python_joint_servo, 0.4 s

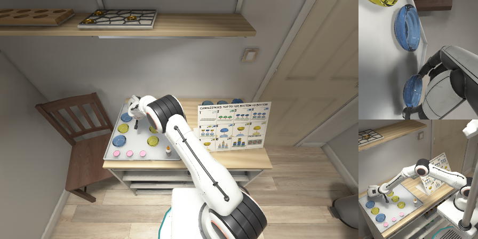R joints -37 62 73 -127 22 68, 792 433 32, 64 -34 -68, 47 88 0, 54, tips 22 14 177, 21 116 178, 9 61 96, -14 57 85, -30 58 77. Torso joints 586. Base. Head 0 50. Camera 19 159 828, 64 0 -77, 0 -100 0
arm.servo_j([-0.653, 1.076, 1.276, -2.218, 0.387, 1.185])
arm.gripper.move(0.054)
arm.move_thumb(0.022, 0.014, 0.177)
arm.move_index(0.021, 0.116, 0.178)
arm.move_middle(0.009, 0.061, 0.096)
arm.move_ring(-0.014, 0.057, 0.085)
arm.move_little(-0.030, 0.058, 0.077)
torso.move(0.586)
base.move(0.000, 0.000, 0.000)
head.move(-0.001, 0.881)

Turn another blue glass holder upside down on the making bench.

arm.servo_j([-0.652, 1.062, 1.281, -2.196, 0.381, 1.164])
arm.gripper.move(0.039)
arm.move_thumb(0.022, 0.027, 0.176)
arm.move_index(0.022, 0.103, 0.177)
arm.move_middle(0.010, 0.062, 0.090)
arm.move_ring(-0.014, 0.058, 0.081)
arm.move_little(-0.030, 0.060, 0.073)
